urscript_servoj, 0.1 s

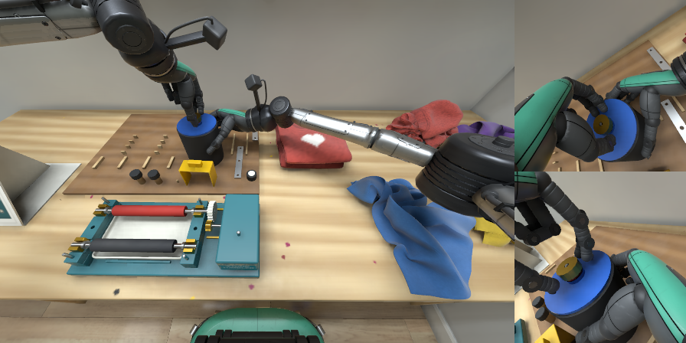R joints 92 23 -87 76 134 -30 12, 575 148 76, -45 77 -45, 87 50 0, 95, tips 15 -10 123, 21 100 126, 4 99 126, -12 97 122, -28 94 107. L joints 130 50 -102 112 73 -76 70, 569 148 149, 0 -1 -100, -100 -9 0, 35, tips 16 -22 124, 24 -71 125, 6 -72 125, -10 -40 63, -21 -39 56. Torso joints 142. Base. Head 0 34. Camera 201 0 374, 65 0 -76, 0 -100 0
servoj([1.6055, 0.3966, -1.5172, 1.3310, 2.3313, -0.5258, 0.2099]) # right
rq_move(3) # right
set_thumb([0.015, -0.010, 0.123]) # right
set_index([0.021, 0.100, 0.126]) # right
set_middle([0.004, 0.099, 0.126]) # right
set_ring([-0.012, 0.097, 0.122]) # right
set_little([-0.028, 0.094, 0.107]) # right
servoj([2.2752, 0.8750, -1.7865, 1.9556, 1.2814, -1.3225, 1.2211]) # left
rq_move(162) # left
set_thumb([0.016, -0.022, 0.124]) # left
set_index([0.024, -0.071, 0.125]) # left
set_middle([0.006, -0.072, 0.125]) # left
set_ring([-0.010, -0.040, 0.063]) # left
set_little([-0.021, -0.039, 0.056]) # left
set_torso([0.142])
set_base([0.000, 0.000, 0.0000])
set_head([0.0015, 0.5997])

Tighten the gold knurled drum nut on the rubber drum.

servoj([1.6109, 0.3981, -1.5200, 1.3366, 2.3290, -0.5221, 0.2159]) # right
rq_move(42) # right
set_thumb([0.014, 0.029, 0.123]) # right
set_index([0.021, 0.071, 0.129]) # right
set_middle([0.005, 0.077, 0.125]) # right
set_ring([-0.012, 0.090, 0.123]) # right
servoj([2.3010, 0.6894, -1.8201, 1.8547, 1.2948, -1.6279, 1.7250]) # left
rq_move(161) # left
set_thumb([0.015, -0.021, 0.125]) # left
set_middle([0.006, -0.072, 0.126]) # left
set_ring([-0.010, -0.040, 0.065]) # left
set_little([-0.021, -0.039, 0.058]) # left
set_torso([0.141])
set_base([0.000, 0.000, 0.0003])
